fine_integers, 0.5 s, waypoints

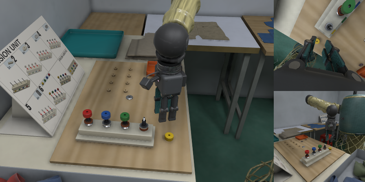R 563 271 925, 0 0 -100, 64 -77 0, 30. Base. Camera 374 843 1426, 36 -73 -58, -90 -44 0
56338,27058,92472,-29515,-10692,-92,3040,0,0,0

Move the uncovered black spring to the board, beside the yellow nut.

61156,28721,92538,-29531,-10696,-25,3040,5,1,-1
